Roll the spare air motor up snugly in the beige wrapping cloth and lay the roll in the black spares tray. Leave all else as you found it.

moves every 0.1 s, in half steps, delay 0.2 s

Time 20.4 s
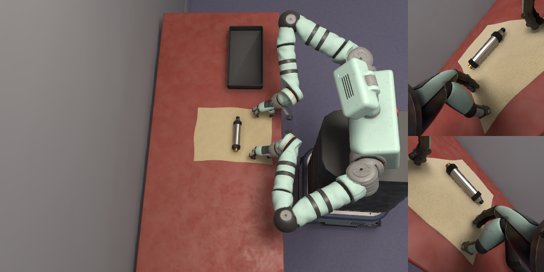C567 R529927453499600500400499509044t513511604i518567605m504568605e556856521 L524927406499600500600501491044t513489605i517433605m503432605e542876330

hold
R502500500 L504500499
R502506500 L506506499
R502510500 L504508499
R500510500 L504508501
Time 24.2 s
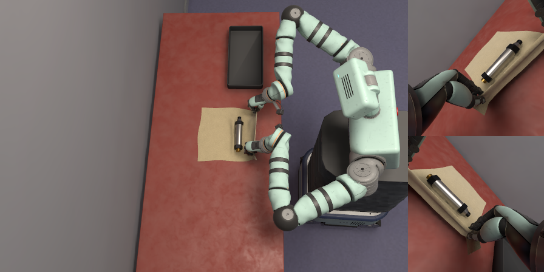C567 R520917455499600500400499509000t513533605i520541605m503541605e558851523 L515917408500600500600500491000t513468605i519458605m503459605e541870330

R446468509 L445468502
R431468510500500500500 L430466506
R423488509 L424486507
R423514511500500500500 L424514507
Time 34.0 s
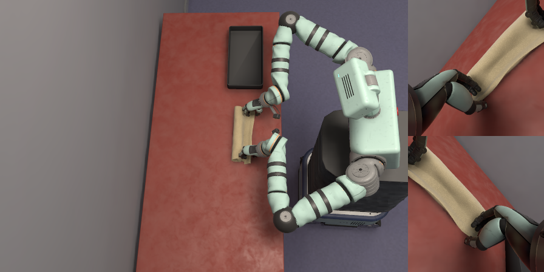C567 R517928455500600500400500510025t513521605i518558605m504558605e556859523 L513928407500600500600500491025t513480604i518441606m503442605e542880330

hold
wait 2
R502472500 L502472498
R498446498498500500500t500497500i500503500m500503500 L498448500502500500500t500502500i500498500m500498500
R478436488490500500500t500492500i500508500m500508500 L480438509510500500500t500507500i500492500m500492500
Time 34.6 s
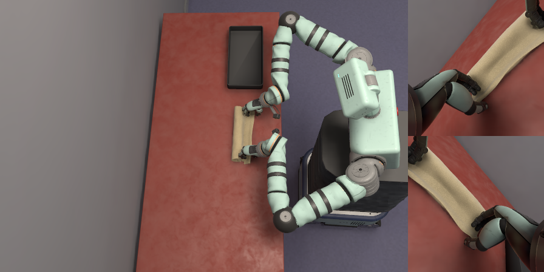C567 R517927455500600500400500510026t513520604i518559605m504559605e556859523 L513927407500600500600500491026t513480605i518441605m503442605e542880330

R457444478481500503500t500498500i500502500m500502500 L462440520516500499500t500502500i500498500m500498500
R446464474477500502500t500494500i500505500m500505500 L451462524521500498500t500505500i500495500m500495500
R449484477479500502500t500491500i500509500m500509500 L453484522523500498500t500509500i500491500m500491500
R470494485487500504500t500489500i500511500m500511500 L471494513t500512500i500489500m500488500
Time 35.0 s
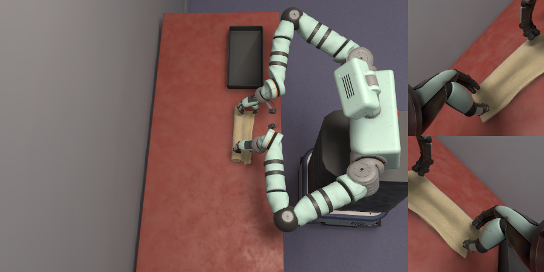C567 R509915451500599489400501510036t513515604i518564605m504564606e557855523 L505915411501599511600500491035t513484605i518437605m503437605e541875330

R493498495 L491496503506500501500
R502496498498500502500
hold
R502498500
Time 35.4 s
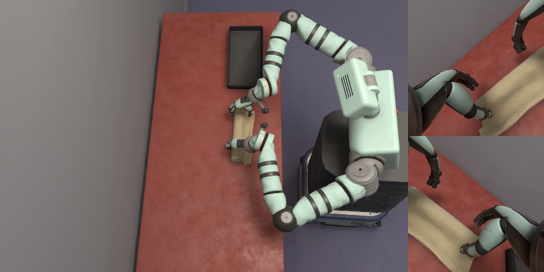C567 R505914449498598483400500509056t512505604i518574605m504574606e557857523 L501914413502598518600500491057t512496605i518426605m503426605e542877330

hold
L502498500
R502498500
hold
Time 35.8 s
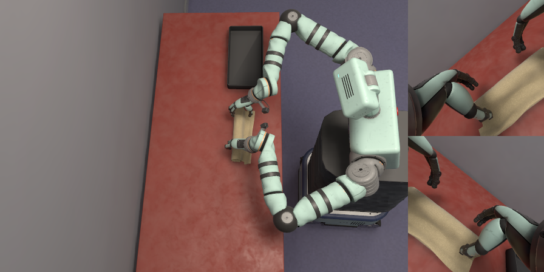C567 R505915449498598483400500509057t513505604i518574605m504574606e557857523 L501914413502598518600500491058t512496605i518426605m503425605e542877330

hold
R498524500t500501500 L498524502t500498500i500501500m500502500
R494550501t500502500i500497500m500497500 L494550501t500496500i500503500
R496556501t500504500i500498500m500499500 L494554501t500499500i500502500
R500546500t501510500i500494500m500497499e491526492 L500544502t500495500i500504500m500502500
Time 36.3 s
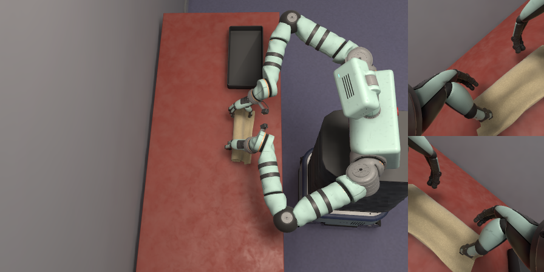C567 R504920449498598483400500509056t512505604i518574605m504574606e556861523 L500920413502598518600500491055t513495605i518427605m503426605e542881330

R504526501t500502500i500499500m500499500 L504524501t501486499i500509499m500506499
R504504501t500498500 L504506499t500498500i500502500m500501500
Lt500503500i500497500
Rt500503500i500497500m500497500 Lt500499500i500502500m500502500
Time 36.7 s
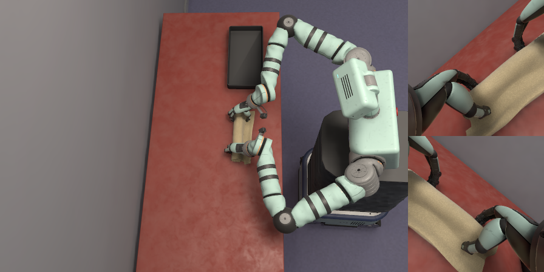C567 R504927449498598483400500509048t513511605i518570605m504572605e555864522 L500927413502598518600500491042t513487604i518433605m503430605e542885331

Ri500495500m500495500 Lt500496500i500505500m500505500
Rt500505500m500495500 Li500505500
Rt500504500i500495500m500495500 Lt500496500i500505500m500505500
Rt500504500i500495500m500495500 Lt500496500i500505500m500505500
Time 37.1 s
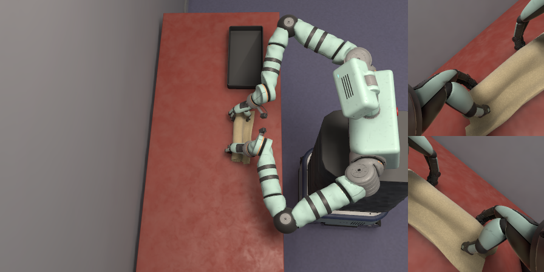C567 R504927449498598483400500510043t513512605i518568605m504568605e555864522 L500927413502598518600500491039t513486605i518435605m503433605e542885330

Rt500504500i500495500m500495500 Lt500496500m500505500
Rt500504500i500495500m500495500 Lt500496500i500505500m500505500
Rt500504500i500494500m500495500 Lt500495500i500505500m500505500
Rt500504500i500494500m500494500 Lt500495500i500506500m500505500
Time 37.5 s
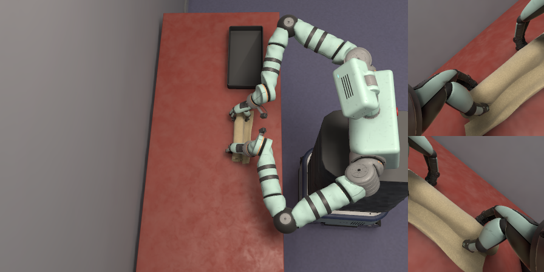C567 R504927449498598483400500510034t513516605i518563606m504562606e555864522 L500927413502598518600500491032t512484605i518438605m503439605e542885330

Rt500504500i500494500m500494500 Lt501494500i500506500m500505500
Rt500505500i500493500m500494500 Lt501493499i500507499m500505500
Rt500505500i500493500m500494500 Lt501493499i500508499m500505500
Rt500506499i500492499m500494499 Lt501497499i500503499m500505500
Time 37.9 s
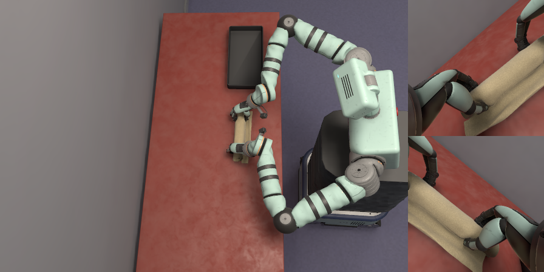C567 R504927449498598483400500510024t513519605i517558606m504555606e555864522 L500927413502598518600500490025t511481605i518441606m503445605e542885330

Rt500507500i500496499m500494500 Lm500505500
Rt500502500i500496499m500494500 Lm500506500
Rt500502499m500494499 Lt501498500m500506500
Rm500493499 Li500502500m500506500
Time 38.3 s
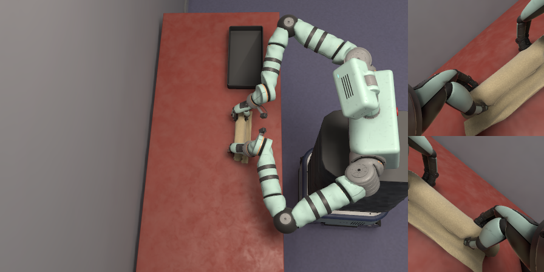C567 R504927449498598483400500510021t512519606i517557606m504550606e555864522 L500927413502598518600500491022t511481605i518442606m503451606e542885330

Rm500493499 Lm500506500
Rm500493499 Lm500507499
R502494498m500492498 Lm501507499
Rt501515497i500491497m500494496 Lt502485497i499509498m501506497
